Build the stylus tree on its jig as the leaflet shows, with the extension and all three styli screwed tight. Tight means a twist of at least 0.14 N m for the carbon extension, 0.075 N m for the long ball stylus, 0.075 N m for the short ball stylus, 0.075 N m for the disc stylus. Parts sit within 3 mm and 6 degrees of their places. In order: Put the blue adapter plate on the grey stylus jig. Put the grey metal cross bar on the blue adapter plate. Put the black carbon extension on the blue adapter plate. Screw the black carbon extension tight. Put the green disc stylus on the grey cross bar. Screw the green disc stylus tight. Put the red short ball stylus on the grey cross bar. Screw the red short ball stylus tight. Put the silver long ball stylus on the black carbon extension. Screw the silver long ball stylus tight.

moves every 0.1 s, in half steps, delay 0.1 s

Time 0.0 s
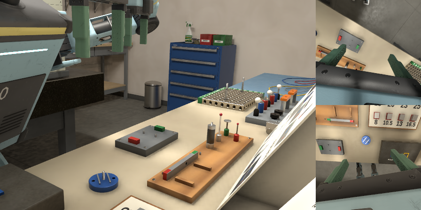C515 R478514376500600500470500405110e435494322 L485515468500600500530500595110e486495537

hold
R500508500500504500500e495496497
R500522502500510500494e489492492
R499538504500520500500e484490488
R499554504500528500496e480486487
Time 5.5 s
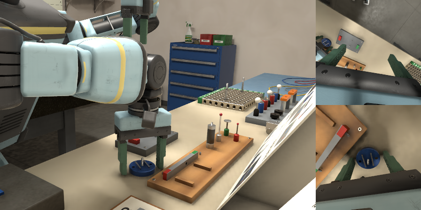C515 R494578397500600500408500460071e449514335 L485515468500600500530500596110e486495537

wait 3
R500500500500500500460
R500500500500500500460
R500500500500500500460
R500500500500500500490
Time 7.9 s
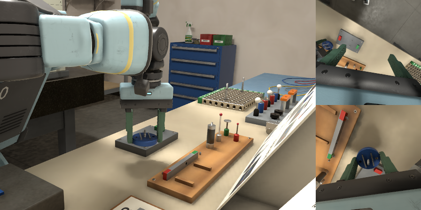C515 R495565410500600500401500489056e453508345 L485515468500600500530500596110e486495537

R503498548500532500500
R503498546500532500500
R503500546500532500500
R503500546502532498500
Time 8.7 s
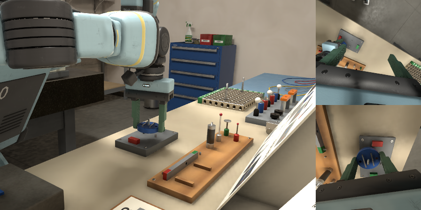C515 R497565430500600500407500537056e459506363 L485515468500600500530500596110e486495537

R502500544500530500500
R501506536500526500500
R502512526500518500500
R502520514500510500500
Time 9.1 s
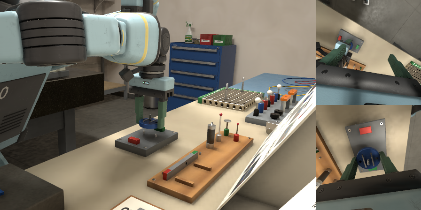C515 R497566438500600500416500554056e460507371 L485515468500600500530500596110e486495537

R501524504
R500516500
hold
hold
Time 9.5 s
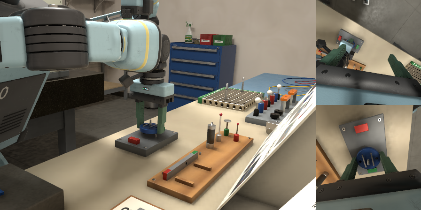C515 R497570438500600500417500555056e460509371 L485515468500600500530500596110e486495537

hold
R500500500
R498502500
R498504500
R498506500
R498506500
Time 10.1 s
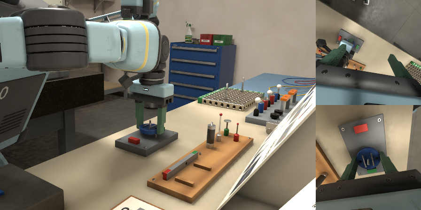C515 R497571438500600500417500555056e460509371 L485515468500600500530500596110e486495537

R500506500
R500506500
R500506502
R498506502
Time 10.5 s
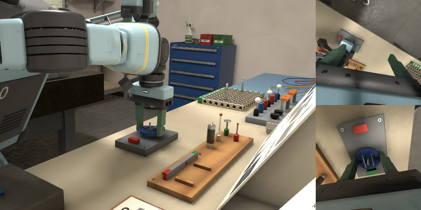C515 R497572438500600500417500555056e460510371 L485515468500600500530500596110e486495537

R500506500
R500506500
R500504500
R500502502
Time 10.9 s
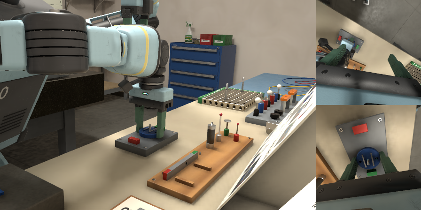C515 R497573438500600500417500555056e460510371 L485515468500600500530500596110e486495537

R500502502
hold
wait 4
R500502502500500500516
hold
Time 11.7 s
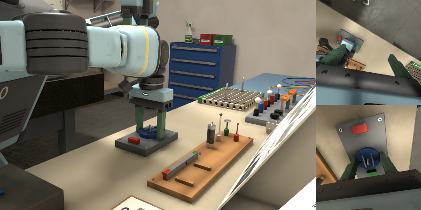C515 R497573439500600500417500555065e460511372 L485515468500600500530500596110e486495537

R500502500
hold
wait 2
R500486498
R500470498
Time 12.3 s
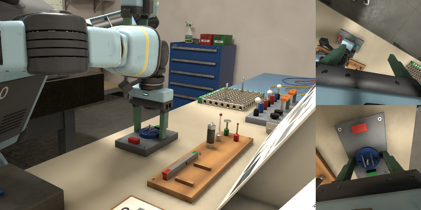C515 R497573439500600500417500555072e460510371 L485515468500600500530500596110e486495537

R499454494499498496500
R498448486497496492494
R496456472494492485500
R496470460491490477496
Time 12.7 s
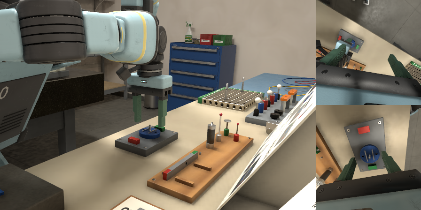C515 R497564436504600498416505554066e459505370 L485515468500600500530500596110e486495537

R495476454490488473500
R493476454490488473496
R493476454490488473500e482462458
R495476454490488475495e478458459
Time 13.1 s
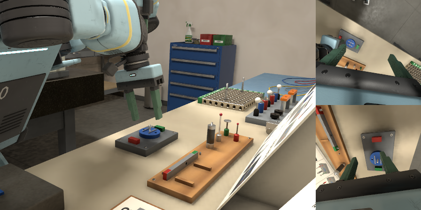C515 R495558425527596492414528544058e455495358 L485515468500600500530500595110e486495537

R495474454488488475500e479464463
R493474454488490473496e479470463
R494476456490490473500e476470461
R495476454490488473496
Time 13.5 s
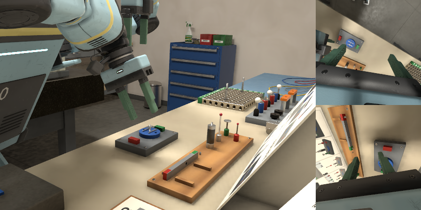C515 R494552416546588487419548533049e450488350 L485515468500600500530500596110e486495537

R495474454488488473500
R495474454488488475496
R495474454490488475500
R494472456490488473496
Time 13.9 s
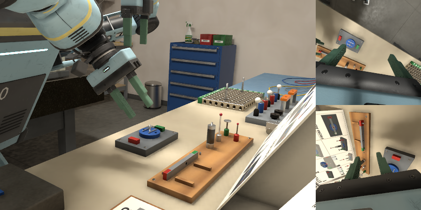C515 R493546406564576486427565522041e444484341 L485515468500600500530500596110e486495537

R493474463490490475500
R495478466491492479500
R496484474494494485500
R497488480496494488500
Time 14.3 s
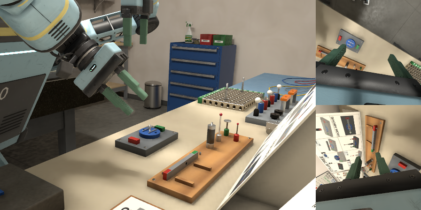C515 R491542399576564486437577512037e439482334 L485515468500600500530500596110e486495537

hold
R499498496498500498500
R500500500
hold
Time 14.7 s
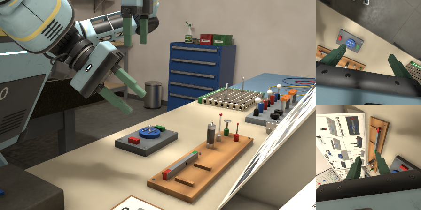C515 R491541397578561486439579510037e438481333 L485515468500600500530500596110e486495537

L502500498500502500497
L507504491500508500500
L514512484500514500495e503494492
L522518473500522500500e504490487
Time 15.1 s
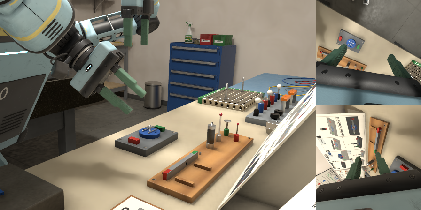C515 R491541397578562486439579511037e438481333 L486517466500600500535500594102e486495535

L529522465500530500494e509492479
L533524461500534500500e510492474
L533524461500534500494e508488475
L533524461500534498500e508490475
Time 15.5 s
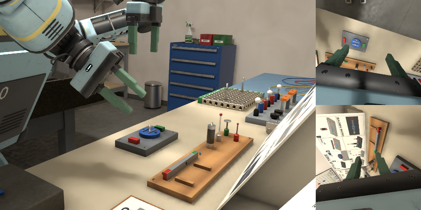C515 R491541397578562486439579511037e438481333 L493522458499600500556500583090e488493530

L533524463498534498495e508492473
L531524463500534500500e512500470
L533524463500534500494
L533524461500534498500
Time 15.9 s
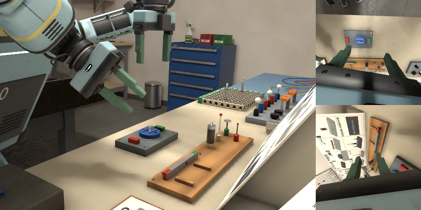C515 R491541397578562486439579511037e438481333 L499526451499600500573500568079e490492525

L531526463500532498494
L531524463500532500500
L533524463498534500495
L533524463498534500500
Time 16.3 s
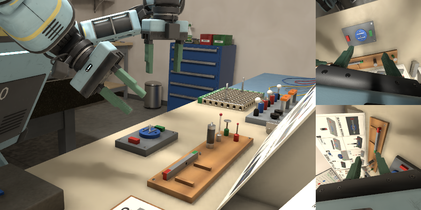C515 R491541397578562486439579511037e438481333 L507532441499600500590501544068e494497515

L531524463500534500494
L533524461500534498500
L533524461500534498494e507508463
L531524463500532498500e506504459
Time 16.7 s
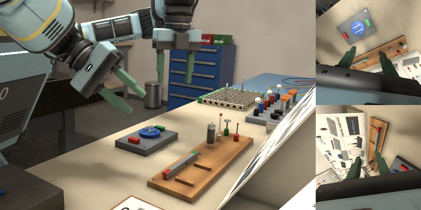C515 R491541397578562486439579511037e438481333 L513537434499600500597501523056e496499508

L531524463500532498495
L529526462500534500500
L525528460500534500494
L520530459500534500500
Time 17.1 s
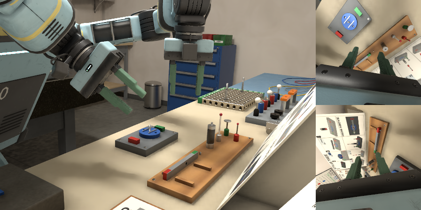C515 R491541397578562486439579511037e438481333 L520543425499600500600501495045e497502497

L516532457500534498494
L510534456498534498500
L506536457498534500495
L504536455500534500500
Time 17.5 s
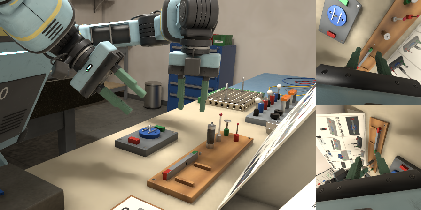C515 R491541397578562486439579511037e438481333 L522549416500600500596500473034e497505490

L502538455500534498494
L502538455500532498500
L503540461500530500500
L502546473500520500500e495516477
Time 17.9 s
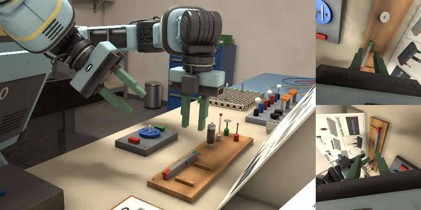C515 R491541397578562486439579511037e438481333 L522559406500600500585501447028e496511478

L500550488
L500544498
L500534500500500500497
L502518500
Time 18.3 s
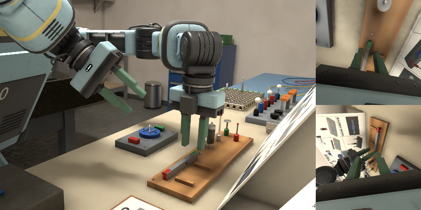C515 R491541397578562486439579511037e438481333 L522568405500600500583501445025e496515477

hold
hold
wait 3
L498502500
L498506498
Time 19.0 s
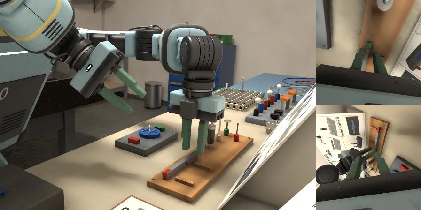C515 R491541397578562486439579511037e438481333 L522569404500600500583500445025e496516477

L496510499
L496512499
L498514500
L500516500500500500497
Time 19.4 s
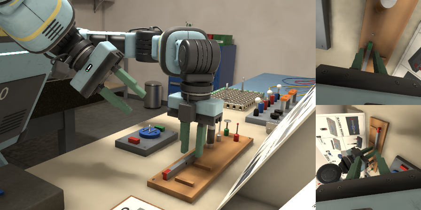C515 R491541397578562486439579511037e438481333 L522571404500600500583500445025e496517477

L500514500
L500512500
L500508500
L500506500
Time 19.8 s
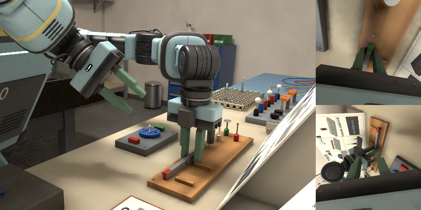C515 R491541397578562486439579511037e438481333 L522574404500600500583501445022e496518477

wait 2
L500500500
hold
L500500500500500500478
hold
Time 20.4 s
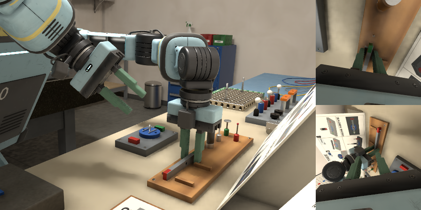C515 R491541397578562486439579511037e438481333 L522574404500600500583500445020e496519477

hold
hold
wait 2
L500488500
L500476500
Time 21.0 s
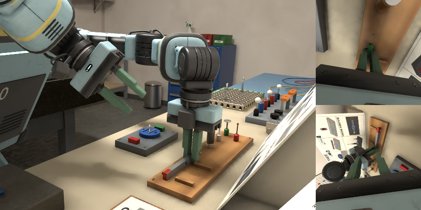C515 R491541397578562486439579511037e438481333 L522574404500600500583501445009e496518477

L498462500
L496454503500500502500
L491460507503494510500
L484472512507488519500
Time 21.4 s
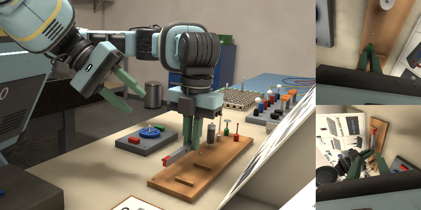C515 R491541397578562486439579511037e438481333 L521565405497600501584503446009e496514476

L480480513507486523500e498490484
L479482511509486523500e494490487
L478482513509484523500
L478482513509484523500
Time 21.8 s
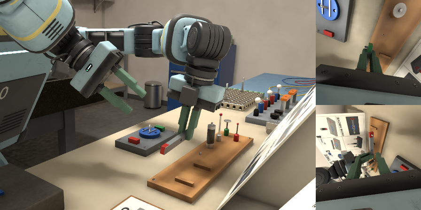C515 R491541397578562486439579511037e438481333 L516561408480598507588521457009e495513474

L480480513509486523500
L480480513510486525500
L478482513510486525500e497494490
L478482513509484523500e498488498
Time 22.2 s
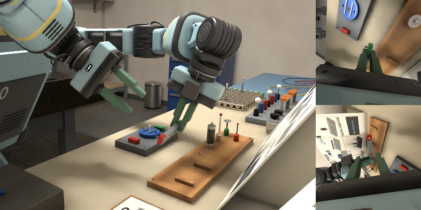C515 R491541397578562486439579511037e438481333 L512557411462592510586540468009e494513472

L478480513507486523500e500484498
L480478513507486523500e498486500
L481480511509486521500e498494498
L483484508507488517500e500494502
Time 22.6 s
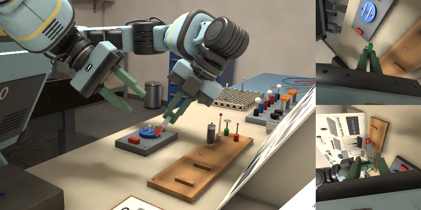C515 R491541397578562486439579511037e438481333 L507552414446584511581555481009e494510471

L487488506506492513500e500496498
L493490505503494510500e500496500
L494496503501496506500
hold
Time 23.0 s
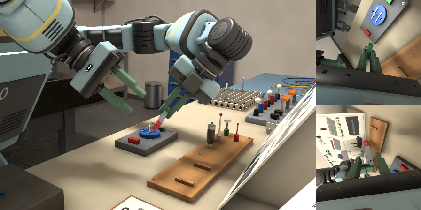C515 R491541397578562486439579511037e438481333 L505551415440579510578561486009e494509472

hold
hold
R508506499500500500497
R516512498500500500496
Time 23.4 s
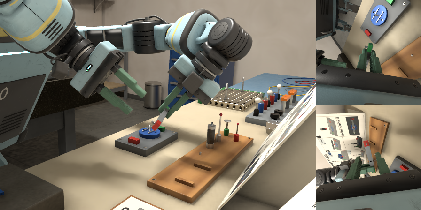C515 R491541397578561486439579511037e438481333 L505551415439579510578561486009e494509472

R524520497e506506501
R530524496
R532524495
R532526495500500500497
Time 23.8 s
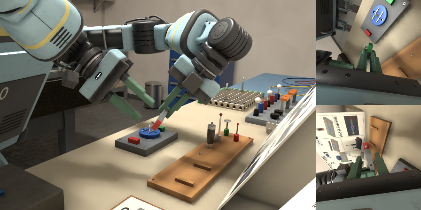C515 R498546396578562486439579511033e440485333 L505551415439579510578561486009e494509472

R530522496
R526520496
R520514497
R514510500
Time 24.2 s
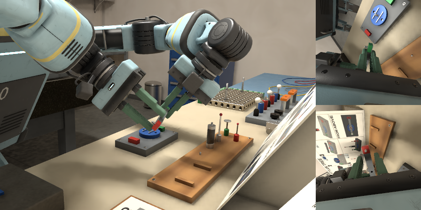C515 R503550395578562486439579511030e442488334 L505551415439579510578561486009e494509472

R508506499
R502502500
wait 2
R500500500500500500470
hold
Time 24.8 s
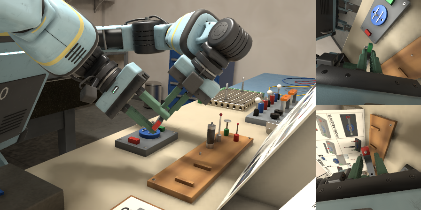C515 R504551395578562486439579511030e443489334 L505551415439579510578561486009e494509472

hold
hold
hold
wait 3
L500500500500500500521
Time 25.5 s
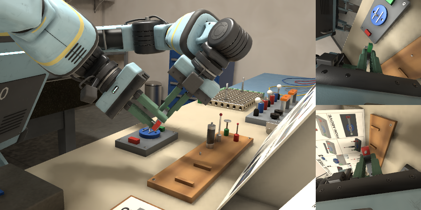C515 R504551395578562486439579511015e443489334 L505551415439579510578561486009e494509472

hold
hold
hold
hold
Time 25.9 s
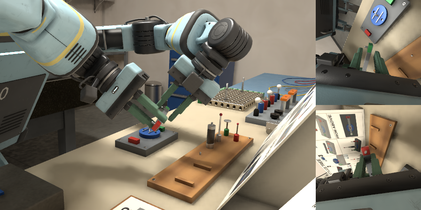C515 R504551395577562486439579511015e443489334 L505551415439579510578561486030e494509472

hold
L506490499
L512482498e493486483
L518478497e488470471
L520480497502500502500e478460459
Re500502500 L524482501499502496500e479460463
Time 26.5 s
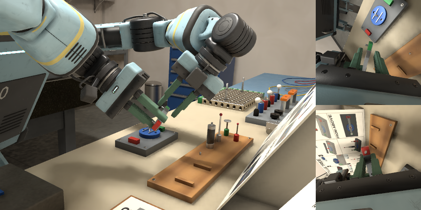C515 R504551395578562486439579511015e443489334 L508547414439579510577562486030e491504466

L529486506494508487500e488466490
L532496514491514479503
L535506517491516477500
L535508515491514477500
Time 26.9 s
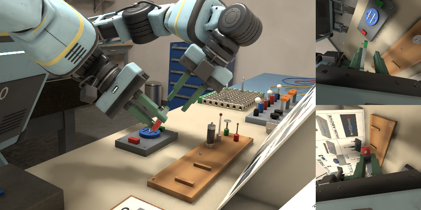C515 R504551395578562486439579511015e443489334 L514545416448585511582553478033e490498467

L534506513492514475500
R498500502502500502500 L533508516492516475500
R497502508503502506500 L535508515491516477500
R494506517504506512500 L536508515491514477503
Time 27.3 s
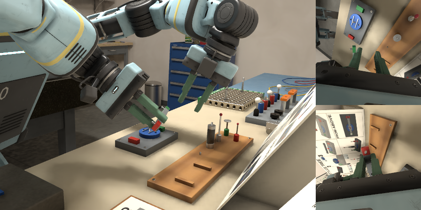C515 R504551396577563486439578511015e443489334 L522547419465593510587536466033e491494474

R492508525507508517500 L534506513491514477500
R488508530509510523500 L534506513491514477500e501478532
R486510532510510525500 L534504513490514475500
R486510532509510523500 L532504514491514477500
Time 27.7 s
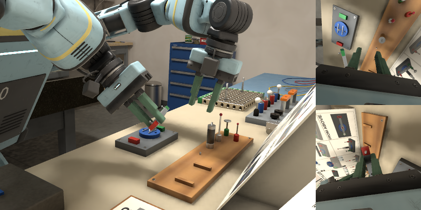C515 R503553400568572485431570518015e445489338 L528548422480598506587521456036e492491479

R488510532509510523500 L530504514493514479500
R488510532509510523500e514502526 L526504510493512483500
R486510532509510523500 L519502505494508487500
R486508532509512523500 L513502504497504490500
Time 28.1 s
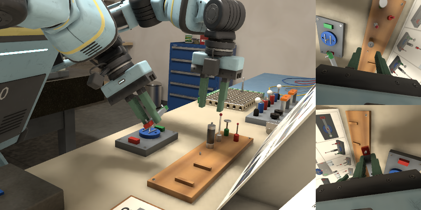C515 R500555408552585486421553530015e449490345 L535549424497600501584503446036e492488487

R486508530509512523500
R486508532509510523500
R486508532509510523500
R486510532509510523500
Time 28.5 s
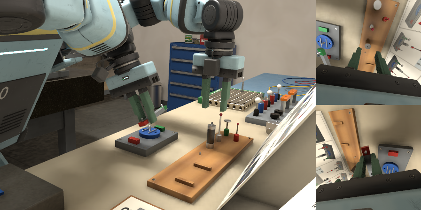C515 R497557414537592489416539539015e452492349 L536550425500600500583500444036e492487488

R486508532509510523500
R487508534509510523500
R486506532509510523500
R486508532509510523500
